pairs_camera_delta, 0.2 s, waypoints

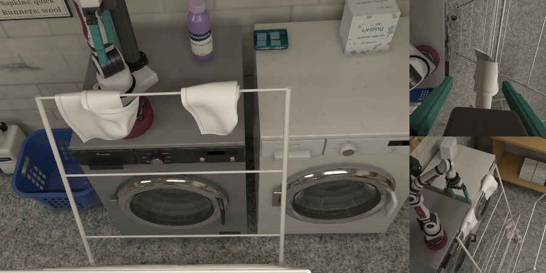R -225 -204 1048, 8 75 66, -4 66 -75, 80. Camera 2106, -8 -57 -82

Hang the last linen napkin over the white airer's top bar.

done
